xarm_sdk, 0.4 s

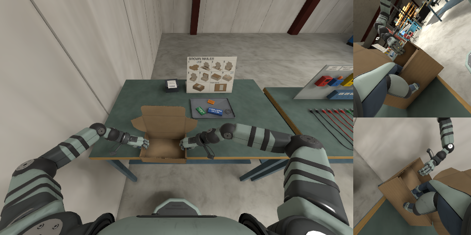R 428 -55 923, 14 8 -99, 4 100 9, 11, tips 13 30 104, 18 54 106, 3 54 106, -11 54 102. L 443 198 892, 4 -26 -97, 2 97 -26, 3, tips 13 -35 102, 16 -50 105, 3 -51 104, -11 -53 101. Base. Head 0 50. Camera 131 1 1557, 64 0 -77, 0 -100 0
right.set_servo_cartesian([427.9, -54.9, 923.4, 174.8, 7.9, 176.9])
right.set_gripper_position(118)
right.move_thumb(12.5, 30.2, 104.5)
right.move_index(17.6, 53.7, 105.9)
right.move_middle(3.1, 54.3, 105.8)
right.move_ring(-11.0, 54.1, 102.3)
left.set_servo_cartesian([443.4, 198.3, 892.5, -165.1, 2.4, 179.5])
left.set_gripper_position(34)
left.move_thumb(12.9, -34.7, 102.1)
left.move_index(15.8, -50.0, 104.5)
left.move_middle(2.9, -51.1, 104.4)
left.move_ring(-10.8, -53.0, 101.1)
base.move(0.0, 0.0, 0.0)
head.move(0.1, 50.0)

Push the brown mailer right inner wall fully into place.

right.set_servo_cartesian([428.3, -55.8, 922.8, 174.9, 7.9, 176.8])
right.set_gripper_position(0)
right.move_thumb(12.6, 37.5, 102.8)
right.move_index(17.6, 49.0, 104.0)
right.move_middle(3.1, 52.8, 104.5)
right.move_ring(-10.8, 53.6, 101.6)
left.set_servo_cartesian([442.6, 198.2, 888.9, -165.1, 2.1, 179.7])
left.set_gripper_position(0)
left.move_thumb(17.9, -65.4, 83.2)
left.move_index(16.9, -28.6, 94.2)
left.move_middle(4.0, -40.7, 99.2)
left.move_ring(-10.4, -50.5, 100.0)
head.move(0.0, 49.9)
